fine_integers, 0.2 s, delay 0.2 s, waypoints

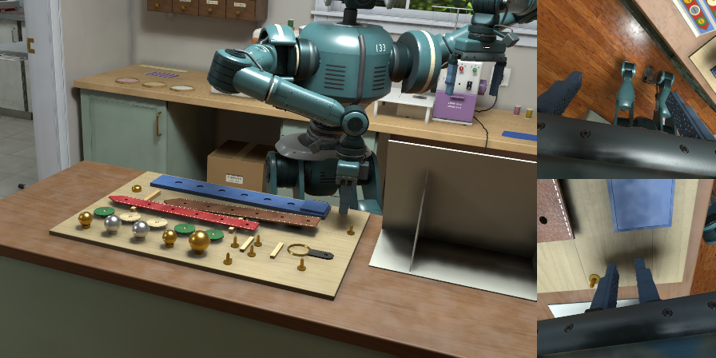R 424 -118 53, 0 0 -100, -91 42 0, 22. L 364 204 322, 0 0 -100, 0 -100 0, 110. Base. Camera 1588 -613 581, -90 24 -35, 23 97 6
42379,-11784,5341,-16967,26400,-27,2250,36354,20367,32188,31413,22,11,11000,0,0,0

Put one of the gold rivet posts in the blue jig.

43352,-12016,5841,-18736,25177,-24,2250,36361,20368,32186,31413,22,10,11000,-21,5,-1
